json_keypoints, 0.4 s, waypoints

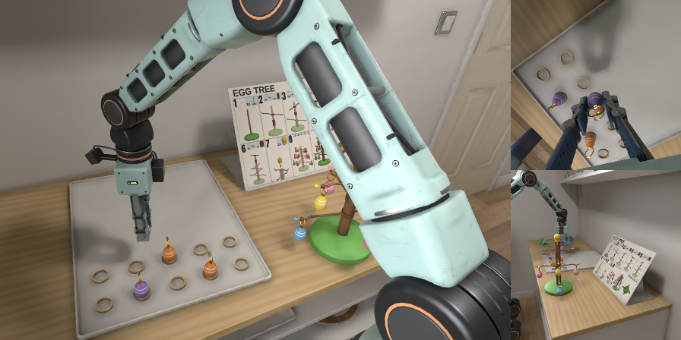R 539 201 864, 0 1 -100, 94 -34 -1, 28. Base. Camera -60 279 1424, 72 -41 -57, -45 -89 7
{"arm": {"points": [539.8, 200.0, 984.1, 516.9, 209.2, 864.3, 561.9, 193.1, 864.0]}, "base": [0.0, 0.0, 0.000]}

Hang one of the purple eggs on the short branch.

{"arm": {"points": [561.3, 58.6, 1017.1, 547.1, 71.0, 897.2, 574.0, 46.0, 897.1]}, "base": [-0.1, 0.0, 0.000]}
